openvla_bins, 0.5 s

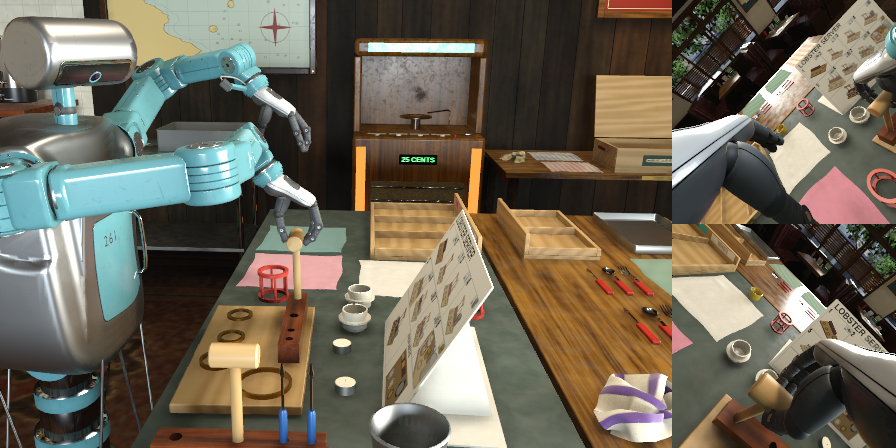R -83 27 1319, -4 95 30, 100 4 1, 30, tips 15 23 124, 21 68 125, 4 67 125. L -133 -186 1493, -1 96 29, -99 -6 15, 96, tips 15 12 123, 21 -106 124, 4 -106 125. Base. Camera 601, 1 -96 -28

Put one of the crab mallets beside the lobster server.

128 128 128 128 128 128 151 128 116 128 129 142 128 128 142 127 128 128 128 128 128 128 255 128 128 128 128 128 128 128 128 128 128 128 128
